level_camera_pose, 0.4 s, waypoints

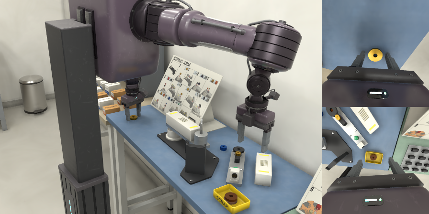R 289 564 994, 0 100 0, 67 0 -75, 78. L -145 759 1621, 0 100 0, -72 0 -70, 60. Base. Camera 772, 0 40 92, 100 1 0
R572641498500600500567500425078 L464690655500600500428500430060 B500500500

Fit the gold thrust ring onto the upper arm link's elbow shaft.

L464690655500600500428500430019
